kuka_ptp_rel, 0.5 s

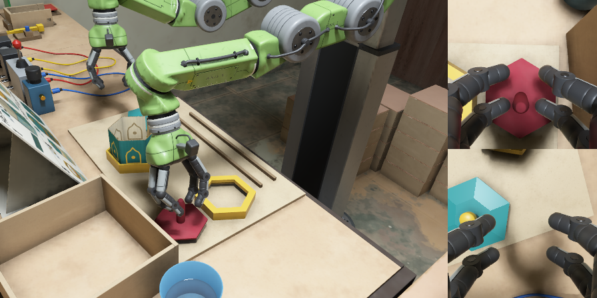R joints 7 18 40 59 126 153 132, 595 -221 144, 5 16 -99, 94 -33 -1, 48, tips 18 -32 147, 18 32 147, -18 32 147, -18 -32 146. L joints -8 41 29 19 118 113 -30, 665 224 88, 0 43 -90, 100 0 0, 26, tips 18 22 146, 18 -20 146, -18 -20 146, -18 21 146. Torso joints 700. Base. Camera 986 700 634, -53 -61 -58, -78 62 7

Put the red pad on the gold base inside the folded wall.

R: GRIP(47.9)
L: PTP_REL {A1 0.02, A2 0.24, A3 -0.70, A4 0.07, A5 0.28, A6 -0.53, A7 0.42}
L: GRIP(9.1)
L: SET_thumb({thumb_x 0.2, thumb_y -7.7, thumb_z -0.2})
L: SET_index({index_x 0.0, index_y 8.4, index_z -0.3})
L: SET_middle({middle_x 0.0, middle_y 7.6, middle_z -0.2})
L: SET_ring({ring_x 0.0, ring_y -6.5, ring_z -0.3})
